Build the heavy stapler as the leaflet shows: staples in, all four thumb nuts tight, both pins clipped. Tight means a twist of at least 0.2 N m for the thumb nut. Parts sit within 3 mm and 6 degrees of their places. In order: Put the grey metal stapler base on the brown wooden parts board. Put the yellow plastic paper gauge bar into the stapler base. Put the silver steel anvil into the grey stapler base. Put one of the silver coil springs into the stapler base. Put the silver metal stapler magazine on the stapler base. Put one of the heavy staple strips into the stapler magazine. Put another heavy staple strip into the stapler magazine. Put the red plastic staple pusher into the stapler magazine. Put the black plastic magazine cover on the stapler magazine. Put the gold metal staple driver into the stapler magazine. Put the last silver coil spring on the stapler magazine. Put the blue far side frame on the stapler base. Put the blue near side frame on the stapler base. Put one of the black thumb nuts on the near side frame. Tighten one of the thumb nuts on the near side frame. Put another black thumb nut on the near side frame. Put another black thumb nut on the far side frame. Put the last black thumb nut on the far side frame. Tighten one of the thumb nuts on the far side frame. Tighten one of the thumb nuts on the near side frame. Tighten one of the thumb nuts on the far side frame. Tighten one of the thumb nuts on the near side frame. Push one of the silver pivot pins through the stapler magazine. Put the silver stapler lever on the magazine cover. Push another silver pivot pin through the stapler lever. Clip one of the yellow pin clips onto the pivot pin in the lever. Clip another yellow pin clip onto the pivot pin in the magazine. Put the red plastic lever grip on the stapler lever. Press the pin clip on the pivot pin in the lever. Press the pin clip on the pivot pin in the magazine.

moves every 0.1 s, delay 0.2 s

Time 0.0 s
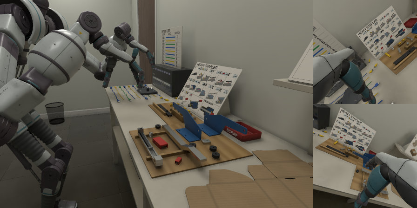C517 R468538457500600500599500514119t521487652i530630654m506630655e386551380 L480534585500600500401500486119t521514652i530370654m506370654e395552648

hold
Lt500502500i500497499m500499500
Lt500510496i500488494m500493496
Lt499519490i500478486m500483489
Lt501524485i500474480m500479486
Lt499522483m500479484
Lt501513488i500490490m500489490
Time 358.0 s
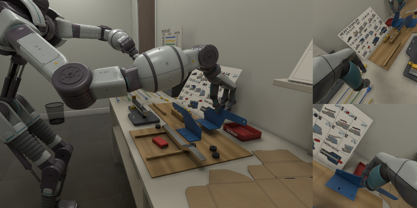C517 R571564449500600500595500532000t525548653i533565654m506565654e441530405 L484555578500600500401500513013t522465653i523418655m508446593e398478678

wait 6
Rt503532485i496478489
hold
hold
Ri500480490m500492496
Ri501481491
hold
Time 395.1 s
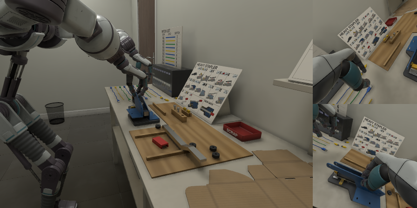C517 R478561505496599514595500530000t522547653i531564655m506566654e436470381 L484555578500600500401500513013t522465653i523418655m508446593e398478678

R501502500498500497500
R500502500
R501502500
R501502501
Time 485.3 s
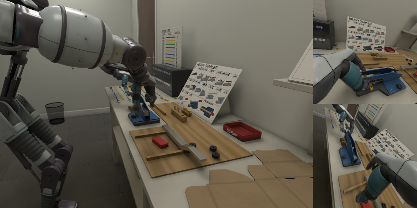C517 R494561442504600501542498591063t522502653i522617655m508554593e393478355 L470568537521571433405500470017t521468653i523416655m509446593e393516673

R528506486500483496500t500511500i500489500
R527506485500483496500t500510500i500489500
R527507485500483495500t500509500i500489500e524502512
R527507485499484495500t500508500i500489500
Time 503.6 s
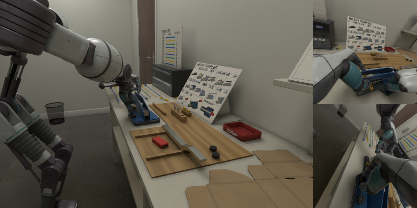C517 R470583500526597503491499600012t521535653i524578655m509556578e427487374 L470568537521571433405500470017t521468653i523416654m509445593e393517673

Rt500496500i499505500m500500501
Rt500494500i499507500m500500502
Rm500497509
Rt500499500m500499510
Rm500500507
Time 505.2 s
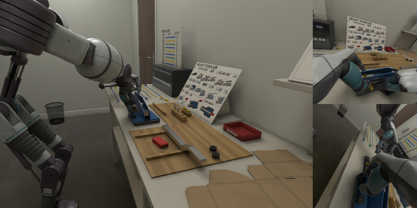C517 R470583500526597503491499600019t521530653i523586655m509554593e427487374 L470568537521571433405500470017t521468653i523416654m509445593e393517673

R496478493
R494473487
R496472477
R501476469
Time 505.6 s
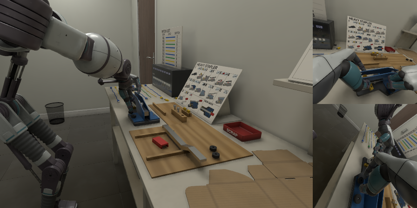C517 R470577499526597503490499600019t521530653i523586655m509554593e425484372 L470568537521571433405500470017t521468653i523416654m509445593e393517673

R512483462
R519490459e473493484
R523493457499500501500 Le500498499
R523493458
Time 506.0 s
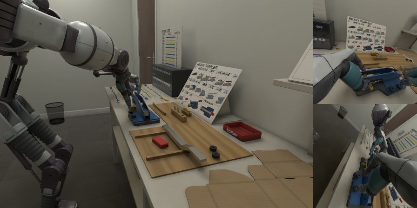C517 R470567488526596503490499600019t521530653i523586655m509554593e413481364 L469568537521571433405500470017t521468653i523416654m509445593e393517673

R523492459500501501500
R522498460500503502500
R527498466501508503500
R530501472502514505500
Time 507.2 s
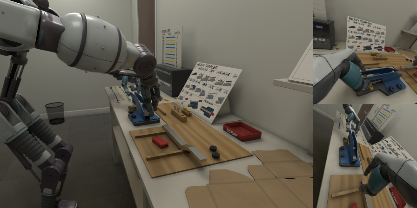C517 R502565448511599503530493595019t521530653i523586655m509554593e403479359 L470568537521571433405500470017t521468653i523416654m509445593e393516673

R531502478503516506500e511497506
R531503478503516506500
R532503477502517505500
R531505477502517506500
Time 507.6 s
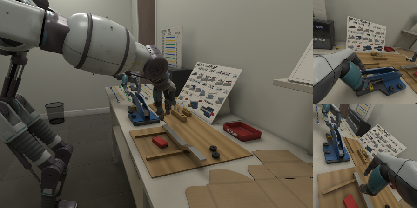C517 R513566439503600507552493585019t521530653i523586655m509554593e407480361 L470568537521571433405500470017t521468653i523416654m509445593e393516673

R531503476503517505500
R531503477503516505500
R531503476503516506500e516498509
R532502477502516506500
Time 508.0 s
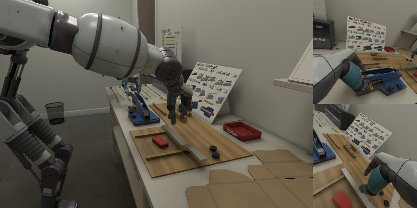C517 R526567430496599511571495570019t521530653i523586655m509554593e412480364 L470568537521571433405500470017t521468653i523416654m509445593e393516673

R531505479502515505500
R528507483502513504500
R522512487501508502500
R518514491
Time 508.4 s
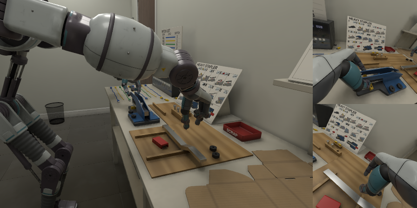C517 R538568421491598517585499553019t521530653i523586655m509554593e419480368 L470568537521571433405500470017t521468653i523416654m509445593e393516673

R515515494
R515515496
R514515495
R514515494
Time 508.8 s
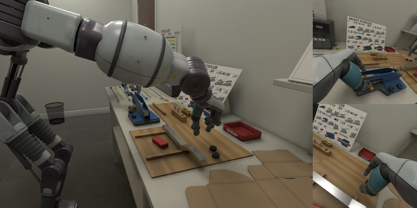C517 R546573416490598519588500547019t521530653i523586655m509554593e426483372 L470568537521571433405500470017t521468653i523416654m509445593e393516673

R513514493e513507511
R512514495
R509510496
R506506498
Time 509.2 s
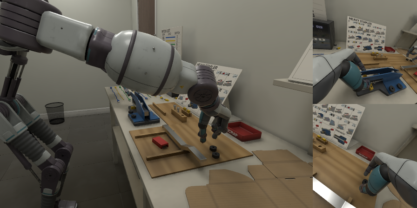C517 R552579414490598519588500547019t521530653i523586655m509554593e431487377 L470568537521571433405500470017t521468653i523416654m509445593e393516673

R503503498
hold
R500500500
hold
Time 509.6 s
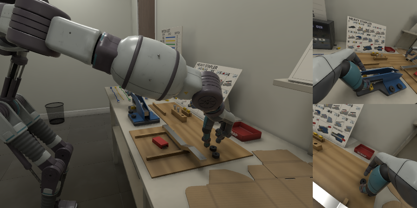C517 R555582413490598519588500547019t521530653i523586655m509554593e434490380 L470568537521571433405500470017t521468653i523416654m509445593e393517673

hold
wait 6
R501502500
R501503500
R501506500
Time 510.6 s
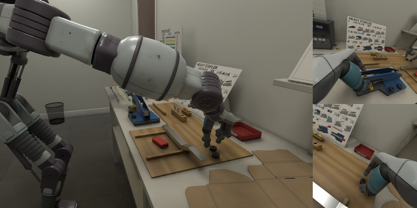C517 R555582413490598519588500547019t521530653i523586655m509554593e434490380 L470568537521571433405500470017t521468653i523416654m509445593e393517673

R501508501
R501509501
R501507501
R500505500
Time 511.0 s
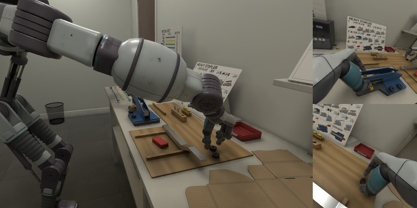C517 R555584413490598519588500547019t521530653i523586655m509554593e435491381 L470568537521571433405500470017t521468653i523416654m509445593e393517673

R500505500
hold
R500502500
R500501500
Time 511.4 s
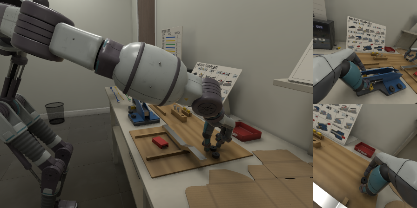C517 R555587413490598519588500547019t521530653i523586655m509554593e435492381 L470568537521571433405500470017t521468653i523416654m509445593e393517673

hold
hold
Rt500502500i500497500
Rt500506500i500494500
hold
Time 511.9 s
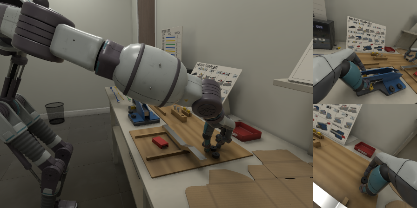C517 R555587413490598519588500547019t521530653i523586655m509554593e435493381 L470568537521571433405500470017t521468653i523416654m509445593e393517673

Rt500505500i501494500
Rt500505500i501494500
Rt500500499i500497500
Rt500503499i500496499m500500499
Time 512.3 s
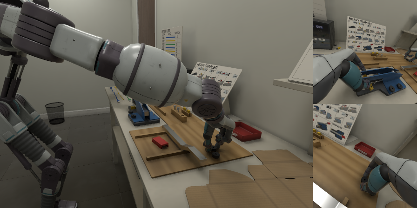C517 R555587413490598519588500547011t521536654i523580655m509554593e435493381 L470568537521571433405500470017t521468653i523416654m509445593e393517673

Rt501507498i501493498m500500496
hold
Rt501509498i501493498m500500496
Rm500500496
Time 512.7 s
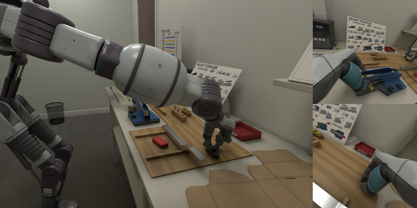C517 R555587413490598519588500547009t522536653i523578655m509554591e435493381 L470568537521571433405500470017t521468653i523416654m509445593e393517673

Rm500500496
Rm500500496
hold
Rm500500496
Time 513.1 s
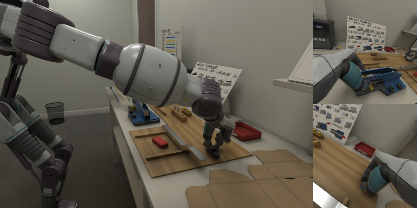C517 R555587413490598519588500547009t522537653i523578655m509555586e435493381 L470568537521571433405500470017t521468653i523416654m509445593e393517673

hold
hold
Rm500501497
hold
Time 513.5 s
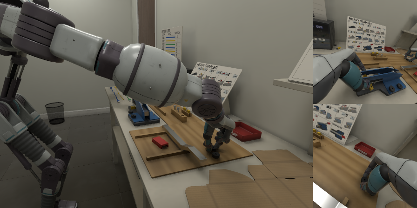C517 R555587413490598519588500547009t522537653i523578655m509555581e435493381 L470568537521571433405500470017t521468653i523416654m509445593e393517673

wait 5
R500499500
R500497500
R500495500
R500493500
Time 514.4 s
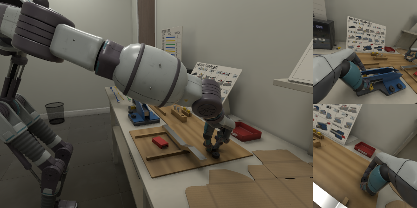C517 R555587413490598519588500547009t522537653i523578655m509556579e435493381 L470568537521571433405500470017t521468653i523416654m509445593e393517673

R500492499
R500491499
R500491500
R500492500
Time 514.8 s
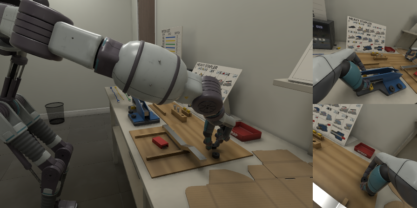C517 R555585413490598519588500547009t522537653i523578655m509556579e435492381 L470568537521571433405500470017t521468653i523416654m509445593e393517673

R500493500
R500493500
R501494500
hold
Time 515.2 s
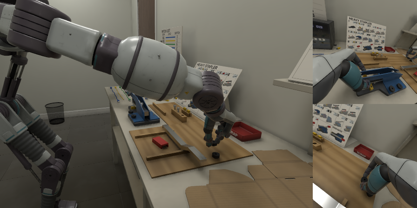C517 R555582413490598519588500547009t522537653i523578655m509556579e434490380 L470568537521571433405500470017t521468653i523416654m509445593e393517673

R500499500e502496501
hold
hold
R500501500
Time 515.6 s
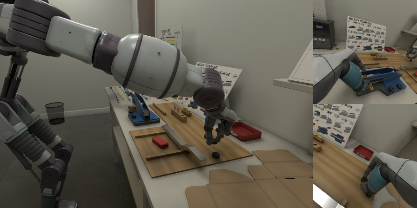C517 R555580413490598519588500547009t522537653i523578655m509556579e434489380 L470568537521571433405500470017t521468653i523416654m509445593e393516673

hold
hold
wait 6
R499495502
R498488505
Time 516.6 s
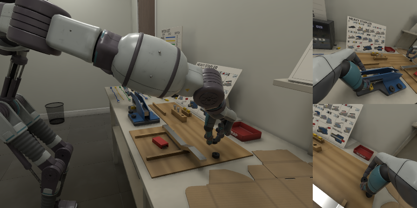C517 R556580413490598519588500547009t522537653i523578655m509556579e434489380 L470568537521571433405500470017t521468653i523416654m509445593e393516673

R496475510
R494468514500499500500
R490471520500493500500
R486483525500487500500e500492499
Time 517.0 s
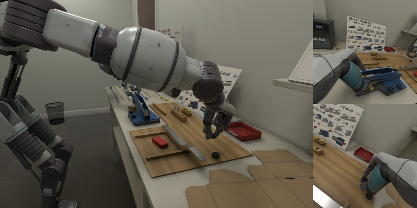C517 R555574415490598519588500547009t522537653i523578655m509556579e433486378 L470568537521571433405500470017t521468653i523416654m509445593e393516673

R484493527500483501500
R485496528500482501500
R483498527500482501500
R482498527501482500500
